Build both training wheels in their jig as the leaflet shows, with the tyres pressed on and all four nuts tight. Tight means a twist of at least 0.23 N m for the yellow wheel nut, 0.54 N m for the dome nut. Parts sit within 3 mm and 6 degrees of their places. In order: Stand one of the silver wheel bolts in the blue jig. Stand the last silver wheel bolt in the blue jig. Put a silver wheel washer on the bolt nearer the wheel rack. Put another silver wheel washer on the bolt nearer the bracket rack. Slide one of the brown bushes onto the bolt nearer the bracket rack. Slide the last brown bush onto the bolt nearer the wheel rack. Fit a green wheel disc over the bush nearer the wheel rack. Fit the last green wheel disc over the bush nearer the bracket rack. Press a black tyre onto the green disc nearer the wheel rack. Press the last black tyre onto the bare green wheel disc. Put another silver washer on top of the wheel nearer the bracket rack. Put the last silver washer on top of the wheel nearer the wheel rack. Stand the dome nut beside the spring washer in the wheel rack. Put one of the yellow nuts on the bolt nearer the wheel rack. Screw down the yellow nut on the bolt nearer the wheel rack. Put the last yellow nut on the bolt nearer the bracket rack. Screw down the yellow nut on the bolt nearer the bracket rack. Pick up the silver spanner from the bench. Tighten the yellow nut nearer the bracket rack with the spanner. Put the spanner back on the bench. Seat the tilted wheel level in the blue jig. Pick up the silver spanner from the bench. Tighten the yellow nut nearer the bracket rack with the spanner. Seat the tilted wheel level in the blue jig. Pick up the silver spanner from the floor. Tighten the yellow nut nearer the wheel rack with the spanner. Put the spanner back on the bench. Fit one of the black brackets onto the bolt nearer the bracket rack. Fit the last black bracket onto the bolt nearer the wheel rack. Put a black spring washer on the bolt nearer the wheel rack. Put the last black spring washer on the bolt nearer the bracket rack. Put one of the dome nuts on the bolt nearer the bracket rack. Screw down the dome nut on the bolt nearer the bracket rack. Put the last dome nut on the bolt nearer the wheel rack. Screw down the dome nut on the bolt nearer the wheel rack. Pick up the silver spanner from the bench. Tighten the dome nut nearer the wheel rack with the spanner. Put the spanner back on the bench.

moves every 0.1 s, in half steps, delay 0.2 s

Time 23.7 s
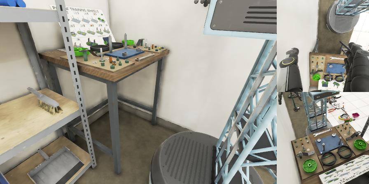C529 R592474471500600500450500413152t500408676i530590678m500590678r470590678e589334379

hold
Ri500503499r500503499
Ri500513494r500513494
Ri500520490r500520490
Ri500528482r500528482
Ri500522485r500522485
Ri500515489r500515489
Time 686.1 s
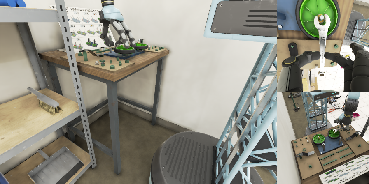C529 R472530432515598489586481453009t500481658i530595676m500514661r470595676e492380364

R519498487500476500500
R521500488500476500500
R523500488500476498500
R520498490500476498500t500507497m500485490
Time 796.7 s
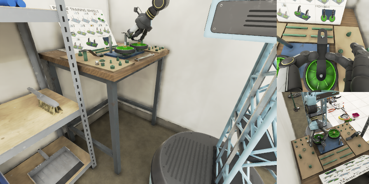C529 R492527498442571539556499583021t500474658i530595676m500518660r470595676e545367439

R502504500502500502500
hold
hold
hold
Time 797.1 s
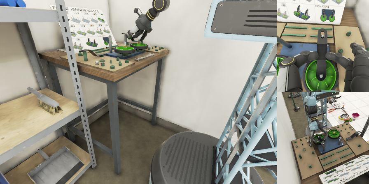C529 R492528498442570540556499583021t500474658i530595676m500518660r470595676e545368440

hold
R500500500
R500502500t500503499m500495497
Rt500501500m500498499
Rt500499500m500501500
hold
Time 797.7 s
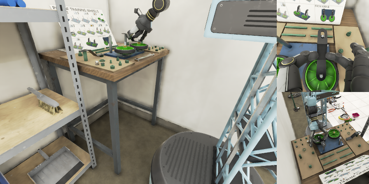C529 R492528498442570540556499583021t500474658i530595676m500518660r470595676e544368440

Rt500498500m500502500
hold
Rt500496500m500504500
Rt500494500i500512494m500508500r500512494
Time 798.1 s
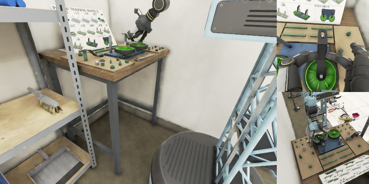C529 R492528498442570540556499583023t500473658i530595676m500519660r470595676e544368440

Rt500491500i500518490m500511500r500517491
Rt500494500i500523486m500509500r500517490
Rt500497500i500518487m500506500r500516489
Ri500512491r500514490
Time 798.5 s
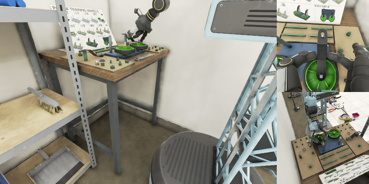C529 R492528498442570540556499583038t500467658i530608670m500528660r470607670e544368440

Ri500507494r500511492
hold
Rr500502498
Ri500502498
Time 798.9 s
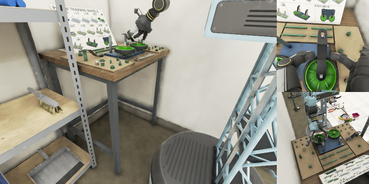C529 R492528498442570540556499583043t500465658i530623659m500532660r470623659e544368440

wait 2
R503496496i500503497
R505490495
R507486493
R507486495
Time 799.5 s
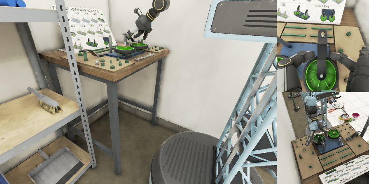C529 R493527497442570540556499583044t500465658i530622659m500532660r470624657e545367439

R507488495
R507484495
R512462490
R517444487
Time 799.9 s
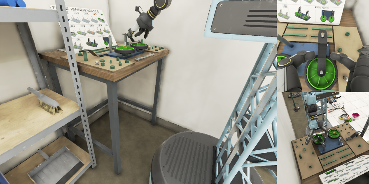C529 R494524497442570541556499583044t500465658i530622659m500532660r470624657e547365437

R515454489
hold
hold
hold
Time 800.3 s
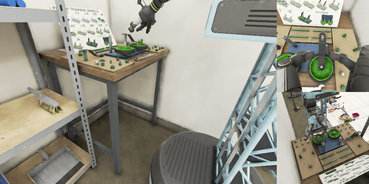C529 R497516494442570541556498583044t500465658i530622659m500532660r470624657e553358431

R502498500
hold
hold
R498500500
